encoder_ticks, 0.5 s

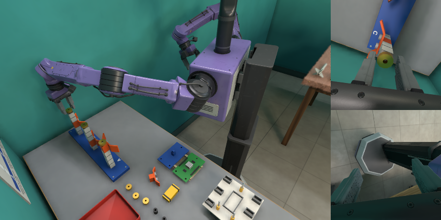R joints 151 59 36 136 -10 -108 10, 255 -222 192, -49 -1 -87, -86 16 48, 94. L joints 115 34 43 45 -22 -101 29, 643 414 191, 0 0 -100, 4 100 0, 38. Torso joints 716. Base. Camera -142 796 758, 40 -65 -64, -87 -49 -6
3767,2717,2453,3598,1937,820,2157,94,3352,2434,2543,2555,1801,897,2377,38,716,0,0,2048

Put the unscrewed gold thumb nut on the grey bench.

3767,2716,2454,3598,1939,819,2157,94,3302,2465,2686,2549,1709,842,1639,38,715,0,0,2048
